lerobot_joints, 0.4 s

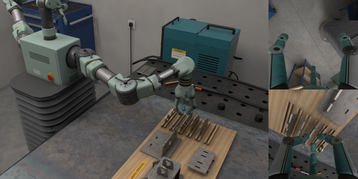R joints 92 116 -78 88 -141 127 16, 127 -734 130, -1 -8 -100, 1 100 -8, 26, tips 0 -21 146, 18 11 146, -18 11 147. L joints 136 56 -97 113 -106 139 -82, 348 289 330, 0 0 -100, 0 -100 0, 142, tips 0 82 147, 71 -41 147, -71 -41 147. Torso joints 328. Base. Camera -881 -1075 911, 72 44 -54, 53 -85 0
{"right_j1.pos": 92.3, "right_j2.pos": 116.3, "right_j3.pos": -78.5, "right_j4.pos": 87.7, "right_j5.pos": -140.9, "right_j6.pos": 126.9, "right_j7.pos": 15.6, "right_grip.pos": 18, "right_thumb_x.pos": 0.0, "right_thumb_y.pos": -20.6, "right_thumb_z.pos": 146.4, "right_index_x.pos": 18.4, "right_index_y.pos": 10.7, "right_index_z.pos": 146.3, "right_middle_x.pos": -18.0, "right_middle_y.pos": 10.8, "right_middle_z.pos": 147.0, "left_j1.pos": 136.2, "left_j2.pos": 56.5, "left_j3.pos": -97.2, "left_j4.pos": 113.2, "left_j5.pos": -106.2, "left_j6.pos": 138.6, "left_j7.pos": -81.8, "left_grip.pos": 100, "left_thumb_x.pos": 0.0, "left_thumb_y.pos": 82.0, "left_thumb_z.pos": 146.6, "left_index_x.pos": 71.1, "left_index_y.pos": -41.0, "left_index_z.pos": 146.5, "left_middle_x.pos": -71.1, "left_middle_y.pos": -41.0, "left_middle_z.pos": 146.5, "t1.pos": 327.7, "forward.pos": 0.0, "left.pos": 0.0, "turn_left.pos": 0.0}

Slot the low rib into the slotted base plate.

{"right_j1.pos": 97.8, "right_j2.pos": 112.6, "right_j3.pos": -88.1, "right_j4.pos": 86.7, "right_j5.pos": -138.6, "right_j6.pos": 119.6, "right_j7.pos": 23.0, "right_grip.pos": 18, "right_thumb_x.pos": 0.0, "right_thumb_y.pos": -21.3, "right_thumb_z.pos": 147.1, "right_index_x.pos": 17.9, "right_index_y.pos": 10.0, "right_index_z.pos": 147.0, "right_middle_x.pos": -18.0, "right_middle_y.pos": 11.0, "right_middle_z.pos": 147.0, "left_j1.pos": 136.3, "left_j2.pos": 56.6, "left_j3.pos": -97.1, "left_j4.pos": 113.3, "left_j5.pos": -106.1, "left_j6.pos": 138.6, "left_j7.pos": -81.7, "left_grip.pos": 100, "left_thumb_x.pos": 0.0, "left_thumb_y.pos": 82.0, "left_thumb_z.pos": 146.6, "left_index_x.pos": 71.1, "left_index_y.pos": -41.0, "left_index_z.pos": 146.5, "left_middle_x.pos": -71.1, "left_middle_y.pos": -41.0, "left_middle_z.pos": 146.5, "t1.pos": 327.7, "forward.pos": -0.1, "left.pos": -0.1, "turn_left.pos": 0.0}
